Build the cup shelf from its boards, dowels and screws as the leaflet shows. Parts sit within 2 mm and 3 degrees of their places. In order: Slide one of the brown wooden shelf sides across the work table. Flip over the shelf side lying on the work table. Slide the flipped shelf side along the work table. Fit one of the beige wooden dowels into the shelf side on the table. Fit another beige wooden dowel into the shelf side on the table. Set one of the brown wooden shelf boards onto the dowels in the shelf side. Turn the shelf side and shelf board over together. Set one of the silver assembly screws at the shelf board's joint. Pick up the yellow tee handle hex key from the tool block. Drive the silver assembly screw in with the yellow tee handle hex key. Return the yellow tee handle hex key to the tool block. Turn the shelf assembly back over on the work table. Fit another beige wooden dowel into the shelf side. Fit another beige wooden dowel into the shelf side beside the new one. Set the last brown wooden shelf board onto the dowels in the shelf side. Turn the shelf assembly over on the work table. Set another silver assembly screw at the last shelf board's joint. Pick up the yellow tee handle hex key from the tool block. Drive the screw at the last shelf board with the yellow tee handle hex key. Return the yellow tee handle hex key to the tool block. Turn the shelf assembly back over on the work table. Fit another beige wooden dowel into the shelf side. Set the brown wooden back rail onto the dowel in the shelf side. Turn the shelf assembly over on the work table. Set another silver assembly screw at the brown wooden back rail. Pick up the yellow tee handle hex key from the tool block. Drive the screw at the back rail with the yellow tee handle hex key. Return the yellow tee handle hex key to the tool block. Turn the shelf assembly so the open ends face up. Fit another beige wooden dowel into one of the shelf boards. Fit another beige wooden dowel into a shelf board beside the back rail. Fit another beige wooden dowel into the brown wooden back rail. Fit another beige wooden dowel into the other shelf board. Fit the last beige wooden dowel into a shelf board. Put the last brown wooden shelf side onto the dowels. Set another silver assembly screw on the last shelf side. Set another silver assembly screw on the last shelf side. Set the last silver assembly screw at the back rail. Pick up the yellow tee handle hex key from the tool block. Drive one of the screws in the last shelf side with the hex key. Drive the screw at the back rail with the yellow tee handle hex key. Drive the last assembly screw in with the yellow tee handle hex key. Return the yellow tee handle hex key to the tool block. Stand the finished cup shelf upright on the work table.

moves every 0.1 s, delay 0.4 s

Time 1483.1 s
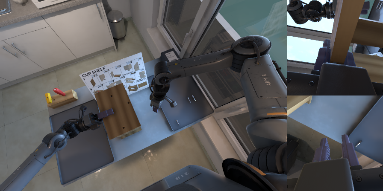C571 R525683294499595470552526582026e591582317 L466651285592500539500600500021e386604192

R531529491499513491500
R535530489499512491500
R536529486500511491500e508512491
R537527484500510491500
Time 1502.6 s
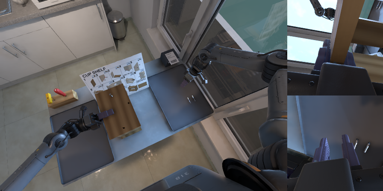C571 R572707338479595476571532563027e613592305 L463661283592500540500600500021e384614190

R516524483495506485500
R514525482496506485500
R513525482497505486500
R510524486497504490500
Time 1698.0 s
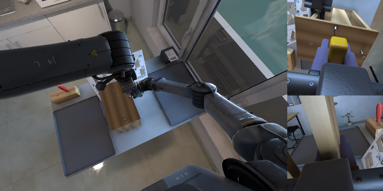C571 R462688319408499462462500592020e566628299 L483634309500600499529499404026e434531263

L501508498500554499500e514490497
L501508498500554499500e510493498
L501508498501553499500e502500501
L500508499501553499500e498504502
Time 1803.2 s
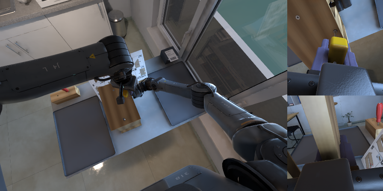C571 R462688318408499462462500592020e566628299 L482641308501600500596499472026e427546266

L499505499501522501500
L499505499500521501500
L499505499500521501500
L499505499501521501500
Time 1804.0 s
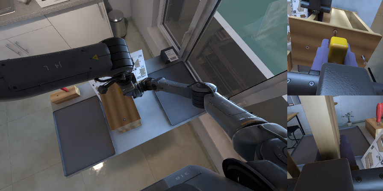C571 R462688318408499462462500592020e566628299 L482641309501600499537499407026e431539265

L499505500500521501500
L499505500500523501500
L499505499501535500500e509491499
L500505499501547500500
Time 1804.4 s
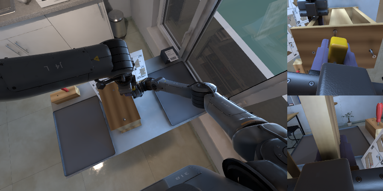C571 R462688318408500462462500592020e566628299 L483641308501600499513499401026e432537265

L500505499501552501500
L500505499501554501500
L499505498501554500500e515487496
L499505498501554500500
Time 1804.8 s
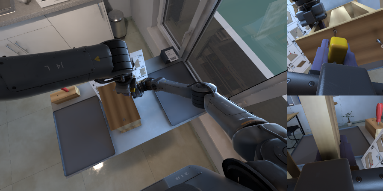C571 R462688318408500462462500592020e566628299 L483641308501600499478499402026e434534264

L500505498501554501500e508495499
L500505499501554501500e503501502
L499505499501555500500e503500501
L499505499501555500500e501501501
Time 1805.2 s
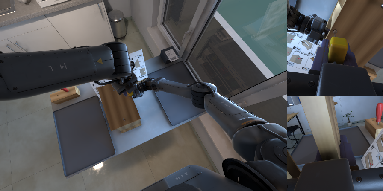C571 R462688318408500462462500592020e566629299 L483642308501600499418500443026e439528263

L499506499501554501500e500504502
L499506499500554501500e502502502
L499506499500554500500e501503502
L499506499501554500500e503501501
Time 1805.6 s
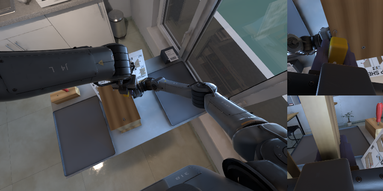C571 R462688319408500462462500592020e566628299 L482642308501600499401501516026e440527262

L500506499501554501500e504501501
L500506499501555501500e503503502
L499506500500555501500e504501502
L499506500500554500500e502502502
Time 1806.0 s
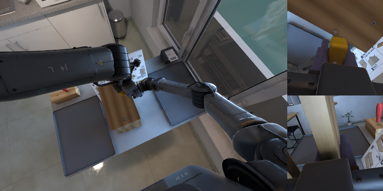C571 R462688318408500462462500592020e566628299 L482642308501600499440501580026e440527262

L499506499501554500500
L500506499501551501500
L500506499500533501500
L500506499500514501500
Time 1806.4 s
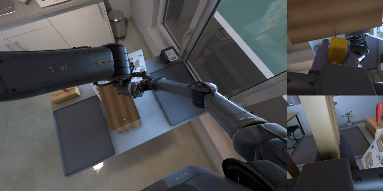C571 R462688319408500462462500592020e566628299 L482642308500600500512500599026e440527262

hold
hold
L500503498501502501500
L500500498501500501500
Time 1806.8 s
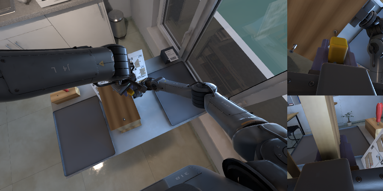C571 R462688318408500462462500592020e566628299 L482642308501600499567500574026e443525261

L499497499500500501500
L499494500499496500500
L499496500499477500500
L500499499500458501500
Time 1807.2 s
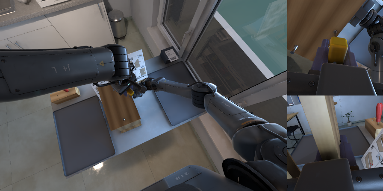C571 R462688318408500462462500592020e566628299 L482642308501600500568499573026e443524261

L501500499500449500500
L501500500500448500500
L500500500500448500500
L501500500500447500500
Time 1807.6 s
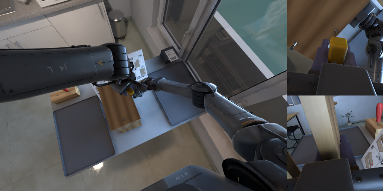C571 R462688319408500462462500592020e566628299 L482640308500600500556500583026e442524261

L501500500500447500500
L501500500500448500500
L500500501500448501500
L500500500500447501500
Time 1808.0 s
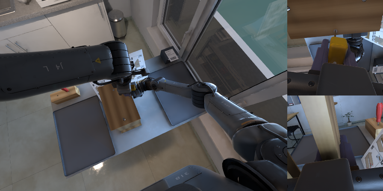C571 R462688319408500462462500592020e566628299 L482640308500600500480500598026e435531263

L501500500500447500500e494512502
L500500501500448500500
L500500501500448500500
L501500500500447500500
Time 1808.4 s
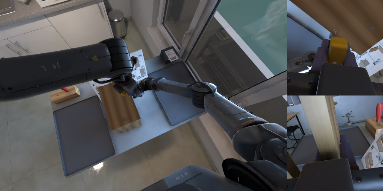C571 R462688319408499462462500592020e566628299 L482640308500600500415500553026e431538265

L500500500500447500500e499503501
L500500500500448500500e500499500
L500500501500448500500e500500500
L500501501500447500500e500501500
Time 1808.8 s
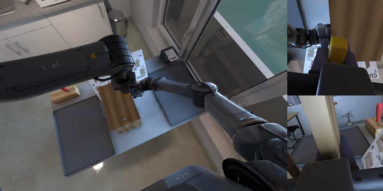C571 R462688319408500462462500592020e567628299 L483640308500600500403500474026e428543266

L500500501500447500500e501499500
L500500500500448500500e500500500
L499500500500448500500e500499500
L499500500499447500500e499500500
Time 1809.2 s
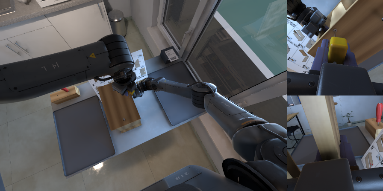C571 R461688318408500462462500592020e566628299 L483640308500600500452500412026e428545266

L499499500500447500500e500499500
L500500500500447500500e499500499
L500500500500448500500
L500500500500451500500e499501500
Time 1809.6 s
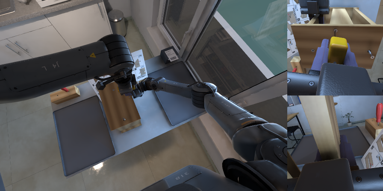C571 R461688318408499462462500592020e566628299 L482640309500600500531500405026e428545266

L499500500500470500500
L499500500500490500500e501496499
hold
hold
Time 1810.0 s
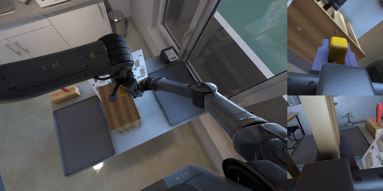C571 R461688318408499462462500592020e567628299 L482640309500600500590500457026e427546266

L501500499500498500500
L502501499500496500500
hold
L501502500
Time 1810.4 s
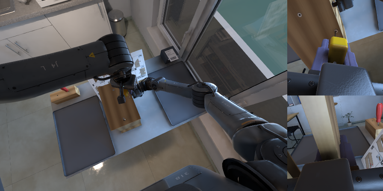C571 R461688318408499462462500592020e567628299 L482640309500600500599500483026e428545266

L500503500
L500503500
L500504500
hold
